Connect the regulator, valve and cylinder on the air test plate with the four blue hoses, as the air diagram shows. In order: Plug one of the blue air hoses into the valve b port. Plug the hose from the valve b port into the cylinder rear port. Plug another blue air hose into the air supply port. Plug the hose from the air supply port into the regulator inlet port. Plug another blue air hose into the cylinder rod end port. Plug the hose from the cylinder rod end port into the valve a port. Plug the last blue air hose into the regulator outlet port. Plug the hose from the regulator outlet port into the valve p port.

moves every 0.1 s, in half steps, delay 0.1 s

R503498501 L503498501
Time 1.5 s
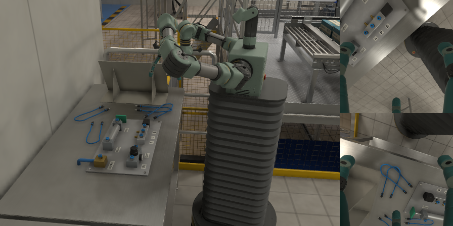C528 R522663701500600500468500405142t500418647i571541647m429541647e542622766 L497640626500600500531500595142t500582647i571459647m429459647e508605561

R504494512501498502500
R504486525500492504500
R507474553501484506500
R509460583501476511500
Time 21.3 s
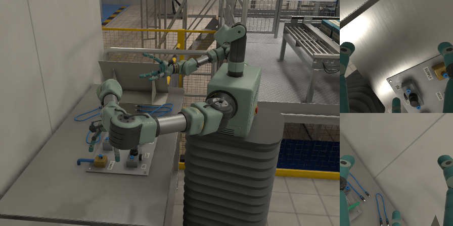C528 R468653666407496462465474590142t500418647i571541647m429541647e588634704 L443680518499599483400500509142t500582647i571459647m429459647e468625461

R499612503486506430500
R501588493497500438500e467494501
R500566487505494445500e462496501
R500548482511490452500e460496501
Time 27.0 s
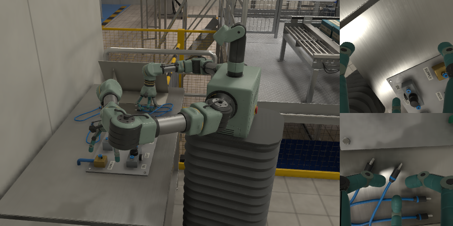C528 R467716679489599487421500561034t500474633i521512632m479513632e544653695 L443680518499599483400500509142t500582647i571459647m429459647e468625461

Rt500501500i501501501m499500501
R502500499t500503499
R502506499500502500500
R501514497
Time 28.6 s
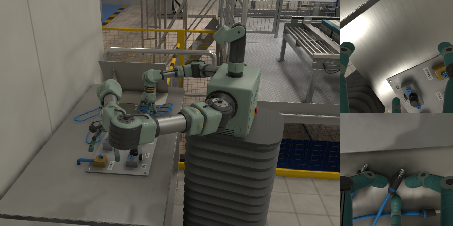C528 R467726678489598487422500563033t500476633i521512633m479512633e543658693 L443680518499599483400500509142t500582647i571459647m429459647e468625461

R502502499i496497500
Rt500504500i495497500m505497500
R504502498t500503500i495498500m505497500
Rt500503500i495498500
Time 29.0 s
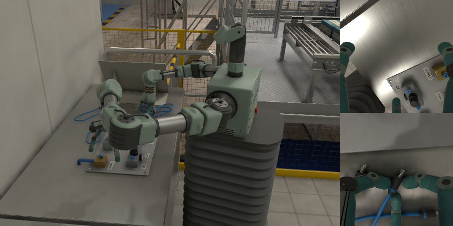C528 R466726678489598487422500563023t500481633i517510633m483509633e543659693 L443680518499599483400500509142t500582647i571459647m429459647e468625461

Rt500499500i499499500m501500500
Rt500503497i496496496m504497497
Rt500507494i491493492m509494493
R502500499t500511493i487492490m512492491
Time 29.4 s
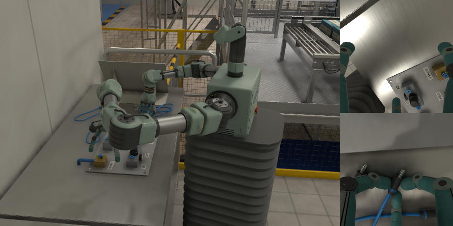C528 R467727678489598487422500563017t500482633i513508633m487508632e543659693 L443680518499599483400500509142t500582647i571459647m429459647e468625461

Ri490493492m510493492
Rt500507497i494495496m506495496
hold
hold
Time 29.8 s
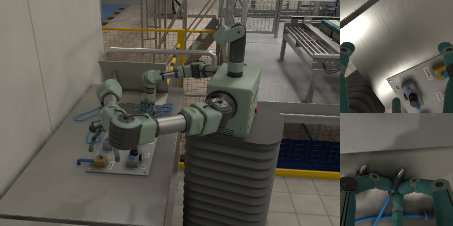C528 R467727678489598487422500563010t500483631i507508630m492508629e543659693 L443680518499599483400500509142t500582647i571459647m429459647e468625461

Rm505494496
hold
hold
R502490499t500512493i491491491m510491491
R502480499t500517489i485488485m516488485
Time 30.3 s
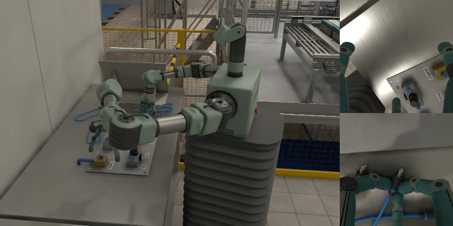C528 R467727678489598487422500563010t500483632i507508630m492508630e543659693 L443680518499599483400500509142t500582647i571459647m429459647e468625461

R502462499t500517488i485488484
R504446500501496502500t500518488i485487484m516487484
R505428502505488504500m516487485
R506414503506480508500t500517489m516486485
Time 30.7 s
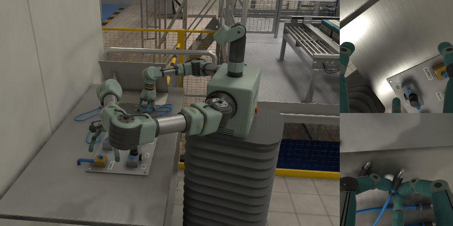C528 R467720678488598487421499562008t500484631i505508630m493508629e543656694 L443680518499599483400500509142t500582647i571459647m429459647e468625461

R508402507511468512500
R511396508515456517500
R513390511520448521500
R513388511523444522500
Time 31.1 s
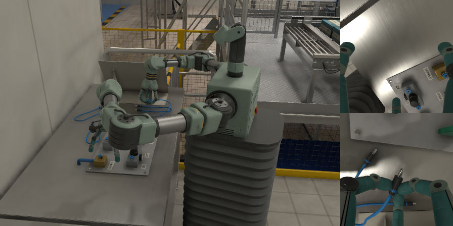C528 R468703680482598491411488544008t500484632i505508630m493508630e547649697 L443680518499599483400500509142t500582647i571459647m429459647e468625461

R514388513524442521500
R513388511525442518500
R513388511527444517500
R513386511529446517500
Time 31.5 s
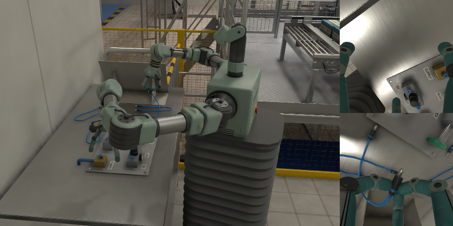C528 R469684682472596498404472507008t500484632i505508630m493508630e553642700 L443680518499599483400500509142t500582647i571459647m429459647e468625461

R513386511532446515500
R513388511534446514500
R513388511534446514500
R513388511536446513500
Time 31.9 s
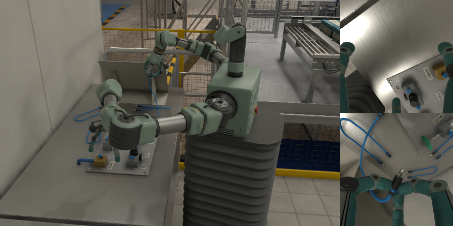C528 R471664685462592506412465468008t500484632i505508630m493508630e557634701 L443680518499599483400500509142t500582647i571459647m429459647e468625461

R513388511538448512500
R513388511540448511500
R513388511540450508500i485486483m515485484
R513388511542450507500
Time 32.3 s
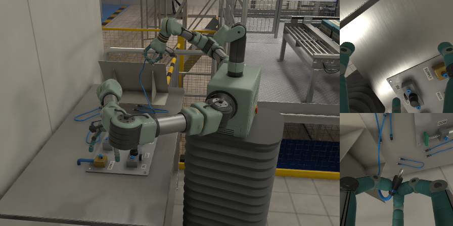C528 R473644687452587512430471434008t500484632i505508630m493508630e558628701 L443680518499599483400500509142t500582647i571459647m429459647e468625461

R512394510541454506500
R511404508537460506500
R510426506530470505500
R507448505521478505500
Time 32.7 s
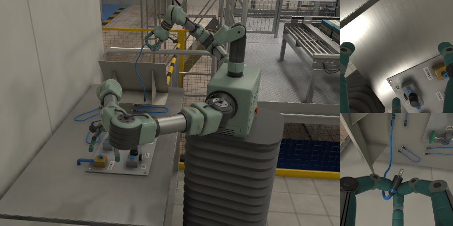C528 R474626690445581518453488413008t500484632i505508630m493508630e558621700 L443680518499599483400500509142t500582647i571459647m429459647e468625461

R505472502513488502500
R503488501
hold
hold
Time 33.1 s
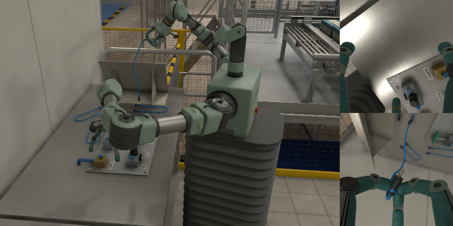C528 R474621690442579520460494409008t500484632i505508630m493508630e558619700 L443680518499599483400500509142t500582647i571459647m429459647e468625461

hold
hold
R504496498
hold
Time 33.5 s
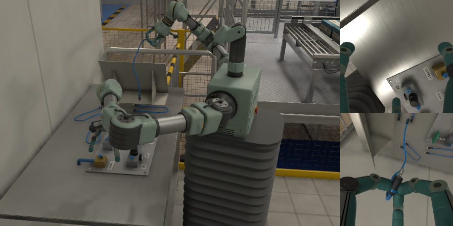C528 R474621690442579520459494409008t500484632i505508630m493508630e558619700 L443680518499599483400500509142t500582647i571459647m429459647e468625461

hold
hold
hold
Rt500517489i486485482m515485483
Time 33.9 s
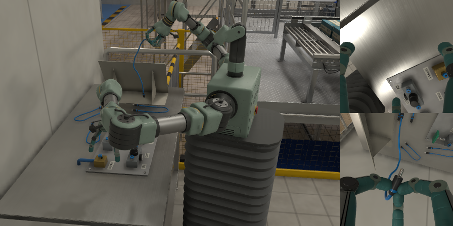C528 R474621690442579520459494409008t500484632i505508630m493508630e558619700 L443680518499599483400500509142t500582647i571459647m429459647e468625461

hold
hold
hold
hold
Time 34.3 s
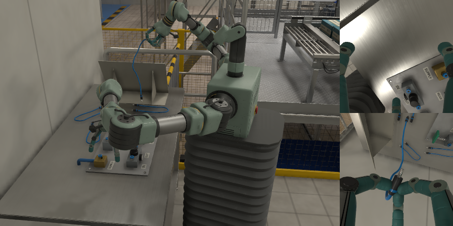C528 R474621690442579520459494409008t500484632i505507630m493508630e558619700 L443680518499599483400500509142t500582647i571459647m429459647e468625461

hold
hold
hold
hold
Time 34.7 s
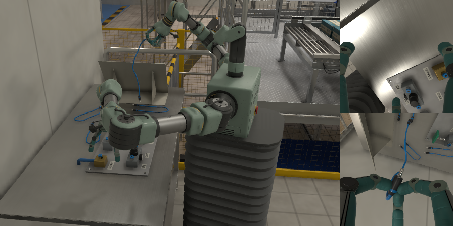C528 R474621690442579520459494409008t500484632i505507630m493508630e558619700 L443680518499599483400500509142t500582647i571459647m429459647e468625461

hold
hold
hold
hold
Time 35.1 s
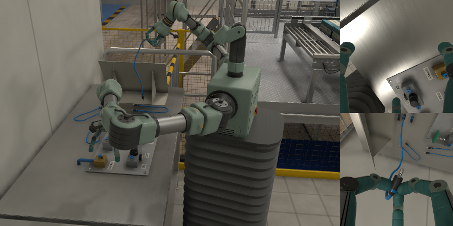C528 R474621690442579520459494409008t500484632i505507630m493508630e558619700 L443680518499599483400500509142t500582647i571459647m429459647e468625461

hold
hold
hold
hold
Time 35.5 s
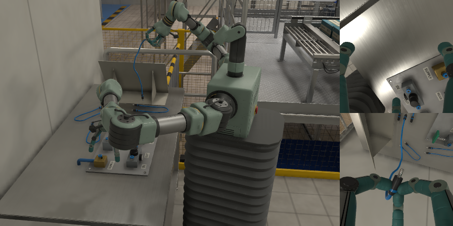C528 R474621690442579520459494409008t500484632i505507630m493508630e558619700 L443680518499599483400500509142t500582647i571459647m429459647e468625461

hold
hold
hold
hold
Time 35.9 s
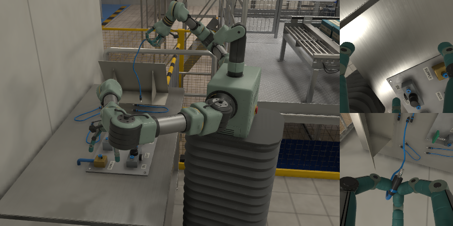C528 R474621690442579520459494409008t500484632i505507630m493508630e558619700 L443680518499599483400500509142t500582647i571459647m429459647e468625461

hold
hold
hold
hold
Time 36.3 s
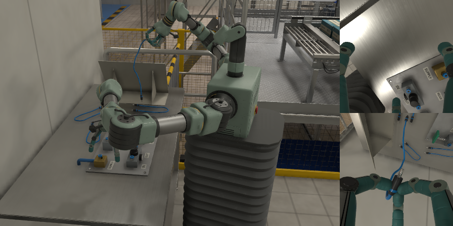C528 R474621690442579520459494409008t500484632i505507630m493508630e558619700 L443680518499599483400500509142t500582647i571459647m429459647e468625461

hold
hold
hold
hold
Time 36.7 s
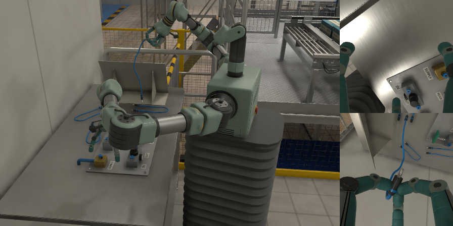C528 R474621690442579520459494409008t500484632i505507630m493508630e558619700 L443680518499599483400500509142t500582647i571459647m429459647e468625461

R507500496500490500500 L502498495500502500500t500496500i496502500m504502500
R512502494499478498500 L500498491t500488500i490506500m510506500
R520508490498456496500 L502498486500504500500t500488500i490506500m510506500
R525510483498438496500m515484483 L501496481500504500500t500490500i491505500m509505500
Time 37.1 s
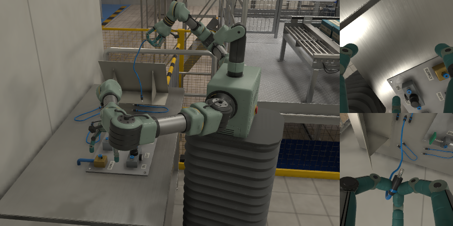C528 R475621689441580515467494406008t500484632i505507630m493508630e559620700 L443680517499599483401500510132t500574647i564463647m436463647e468625461

R525512467500428500500e509542509 L501496475500506500500t500493500i491505500m509505500
R522510443499430503500e496538505 L498496470500506500500t500495500i490506500m510506500
R510508411499442503500t500520487i484484478m517483480e481524499 L497498463500508500500t500495500i491506500m510506500
R500504383501456502500t500522485i482483475m519482476e464508492 L496500457501510502500t500494500i491505500m510505500
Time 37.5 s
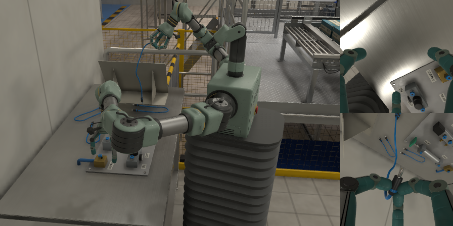C528 R479624684440580493503493400007t500484632i505507630m493507630e562626702 L443680513498599483401500513112t500565647i555468647m445468647e470626458

R491500361502470499500t500519488i485484480m516483481 L494500449501512502500t500493500i490505500m510506500
R487496349502478499500t500517489i486485482m514484483 L493498443500512500500t500492500i490505500m510506500
R486494343499480498500 L493496438500512500500t500492499i490506498m510506497
R486496343499480498500 L495496437500512500500t500492500i490506494m510506493
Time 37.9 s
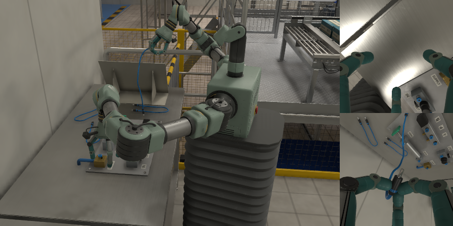C528 R477624657444580480527494404007t500484632i505507630m493507630e554625700 L441680504497599483402500521086t500556647i542475647m458476647e475628452

R485496345499482498500 L495496439498514501500t500492500i490506490m510506489
R485496345500482500500e402474445 L494498440498514501500t500492500i489506487m511506488
R485498345500482500500 L494496440500514500500t500488494i490506491m510506492
R485498345500482500500i487485482 L493496438500512500500t500488491i491506495m509505496
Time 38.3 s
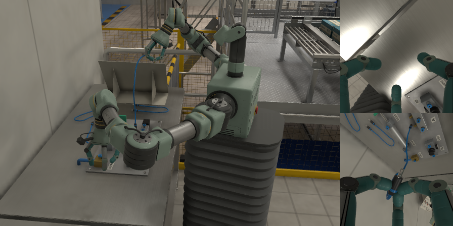C528 R474624633447581474536494407007t500484632i505507630m493507630e539619692 L440680494495598483404500528062t500548647i530482637m470483637e481631445

R486498347500482500500 L494496440500512500500t500488488i497502499m502501499
R488496346498480501500 L495498439498512501500t500488491i496502500m503502500
R488496346498480501500e406482402 L495496439499514503500t500491494m502501500
R486496347498482501500e409488394 L495496439499514503500t500493498i498501500
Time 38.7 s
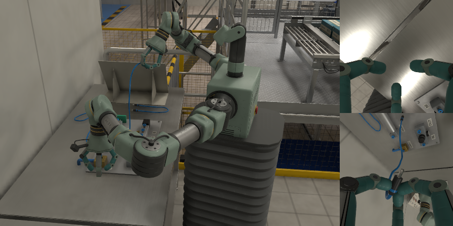C528 R471624604450581469547494412007t500484632i505507630m493507630e522613678 L438680483494599484406500535041t500532635i523487633m477487633e487633440

R486496347498482501500e414492387 L496496444500514500500t500499501i499501499m501501499
R486498347498482501500e423494382 L495496446500512500500t500500501i491506495m509505495
R487498349498482501500t500520487i484484479m516483480e430500379 L495496451500512500500t500505501i499500500m501500500
R487498349497482504500t500522485i482483476m519482477 L497496454498510501500t500496498i498501500m501501500
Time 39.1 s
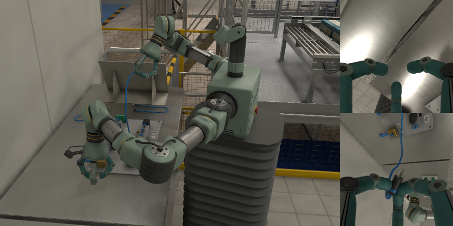C528 R468624573455581462558494418007t500484632i505507630m493507630e507610658 L436680471492599485410500544030t500527634i518490631m482490631e493634435

R487496349497482504500t500524482i480482471m521481473 L498496461498510501500t500496498i504497502m496498502
R487498349497482504500 L500496466498508501500t500495499
R488496360497482504500t500523483i480482472 L499496471500506500500
R491496374497484504500t500523484e474516381 L500496478500504500500
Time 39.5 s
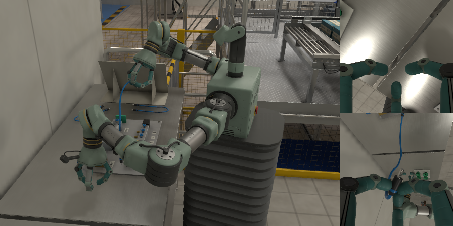C528 R465624545459580457566494425007t500484632i505507630m493507630e497609635 L436680464491598484413500549031t500524632i520488632m480489632e497635433

R493496404496488502500 L501496484500504500500
R496498437 L502496490
R500498469498496501500
Rt500520487i483483477m518482478 L503494501
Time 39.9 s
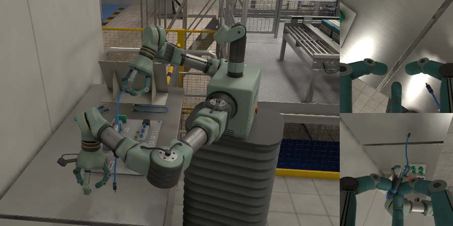C528 R463624528462580453571493430007t500484632i505507630m493507630e494611618 L435680460491598485414500551032t500524633i521488632m479488632e498635432

R503496501499500503500t500516490i487485482m514484483
Rt500517489
Rt500518489m514484484
hold
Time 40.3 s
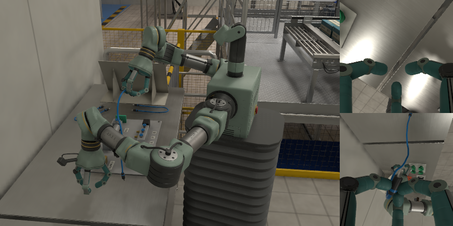C528 R463624527461579453572494430007t500484632i505507630m493507630e494611616 L435679460491598485414500551032t500524633i521488632m479488632e498635432

hold
L504496503
R506496503 L505496504
hold
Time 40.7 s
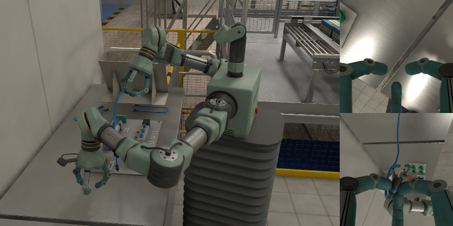C528 R463624527461579453572494430007t500484632i505507630m493507630e494611616 L435680460491598485414500551032t500524633i521488632m479488632e498635432

R505496504
hold
R504498503
hold
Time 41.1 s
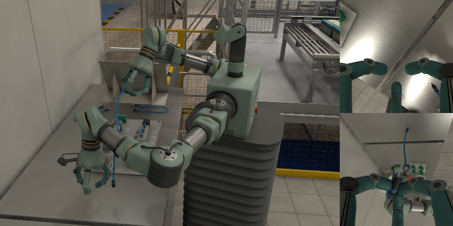C528 R463624528461579453572494430007t500484632i505507630m493507630e494611617 L435680461491598485414500551032t500524633i521488632m479488632e498635432

hold
hold
hold
hold
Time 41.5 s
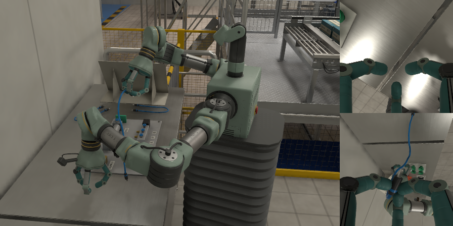C528 R463624528461579453572494430007t500484632i505507630m493507630e494611617 L435680461491598485414500551032t500524633i521488632m479488632e498635432

hold
R505510502500498500500
R505524502502494499500
R505550502504490498500
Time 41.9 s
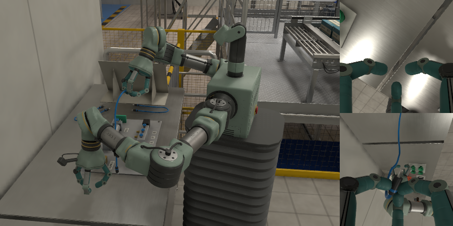C528 R463625528461579453572494431007t500484632i505507630m493507630e494611617 L435680461491598485414500551032t500524633i521488632m479488632e498635432

R504572503504486498500
R506594503505484497500
R509604509505482497500e487594509
R518602522509484495500e491592518
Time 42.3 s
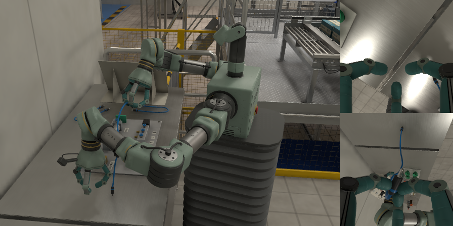C528 R463639528467581452578494437007t500484632i505507630m493507630e492621618 L435680461491598485414500551032t500524633i521488632m479488632e498635432

R527598538510486493500
R538586557515492490500t500519488i488485483m513483484
R547582573517496489500
R551576581520500490500t500520487i487484481m514483482
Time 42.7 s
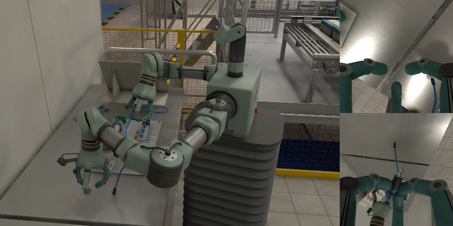C528 R468657535474586455582495443007t500484632i505507630m493507630e491635624 L435680461491598485414500551032t500524633i521488632m479488632e498635432

R553576585521500489500t500522485i484483478m517481479
R554574587520500487500t500524482i482482474m519480475e514524562
R553574585520500487500t500525481i481482472m520480474
R552572583519500488500t500523483 L503496501
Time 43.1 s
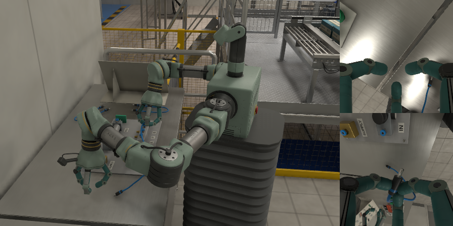C528 R477671550480592466582496442007t500484632i505507630m493507630e493638636 L435680461491598485414500551032t500524633i521488632m479488632e498635432

R549568581520500490500
R547566577519500488500
R545562574517500489500e519524542
R540556565515500490500t500522485i483482475m518481476e519526540
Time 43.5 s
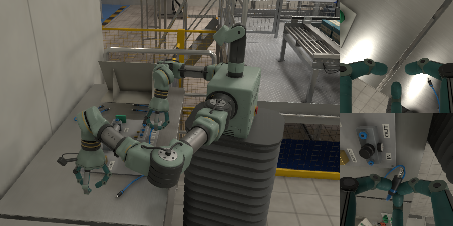C528 R485683563486596475581497442007t500484632i505507630m493507630e496642646 L435679461491598485414500551032t500524633i521488632m479488632e498635432

R537548558514500493500t500518488i486484480m515482481e517524532
R529538543512500494500t500517490i488485483m513483484
R520524530509500495500t500518489
R511512517t500519488
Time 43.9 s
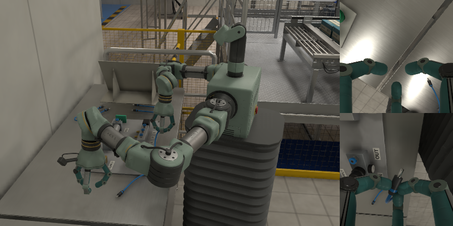C528 R492693575491598484581498442007t500484632i505507630m493507630e500646653 L435679461491598485414500551032t500524633i521488632m479488632e498635432

hold
hold
hold
hold
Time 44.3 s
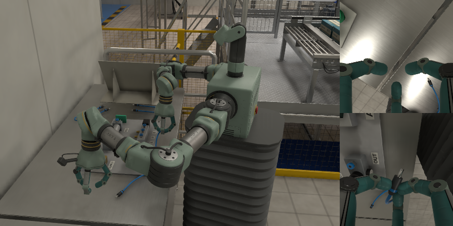C528 R492694576492599486581498442007t500484632i505507630m493507630e500646654 L435679460491598485414500551032t500524633i521488632m479488632e498635432

L508504516
L515514533499502503500
L525530561
L534542586498504501500
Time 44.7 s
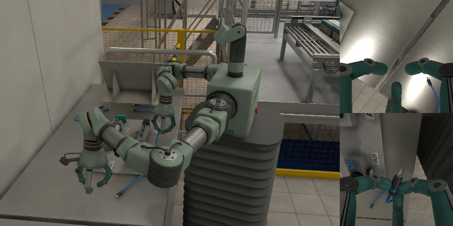C528 R492694576492599486581498442007t500484632i505507630m493507630e500646654 L436681464490598484414500552032t500524633i521488632m479488632e498635432

L541556609498504501500
L546564623498504501500
L549568628499504503500
L549568628499504503500
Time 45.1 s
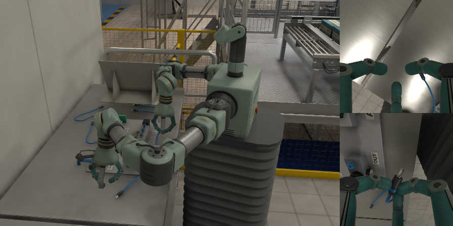C528 R492694576492599486581498442007t500484632i505507630m493507630e500646654 L443692483489598483415500553032t500524633i521488632m479488632e493636435

L546572618
R504498500 L539574601498502501500
L532576574500502500500
L520572548
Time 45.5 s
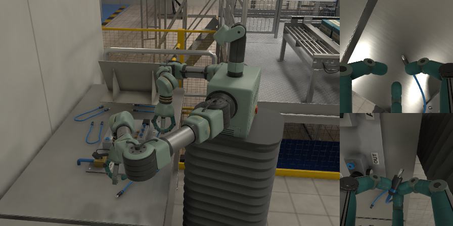C528 R492694576492599486581498442007t500484632i505507630m493507630e500646654 L450706503488598482416500555032t500524633i521488632m479488632e480641446

L512558523
L507542510
Rt500520487m512483485 L505522502
hold
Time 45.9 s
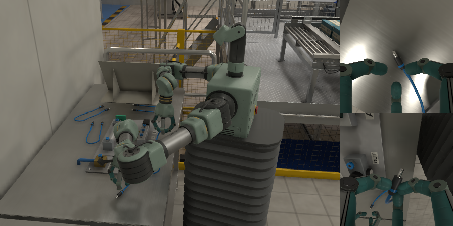C528 R493694576492599486581498442007t500484632i505507630m493507630e500646653 L452715507488598483417500555032t500524633i521488632m479488632e476647450

hold
hold
L501504502
L501514502498500501500
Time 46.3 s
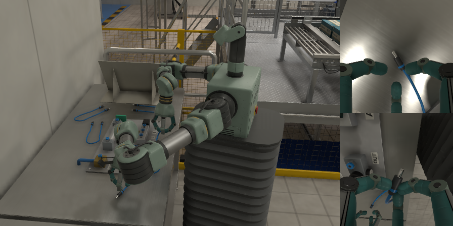C528 R493694576492599486581498442007t500484632i505507630m493507630e500646653 L452717508488598483417499555032t500524633i521488632m479488632e476648450

L501528502
L501536502
L500536500
L503530501
